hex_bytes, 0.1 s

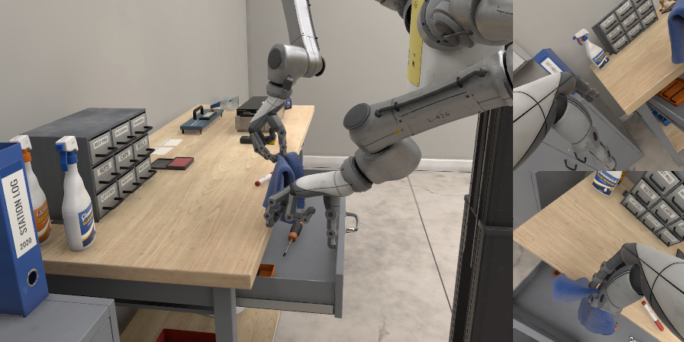R 41 349 1171, 37 93 -6, -92 37 13, 8, tips 16 36 135, 26 59 136, 7 61 135, -11 44 70. L 77 403 848, -24 97 8, 92 26 -31, 104, tips 9 11 133, 26 -112 135, 7 -113 135, -11 -44 71. Camera 688, -1 32 95, 100 3 0

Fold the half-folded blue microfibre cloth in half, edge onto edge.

7FC7FE80480080380AFFF800800800800800800800800800800800800800800800800800800000800800800800800800800800800800800800
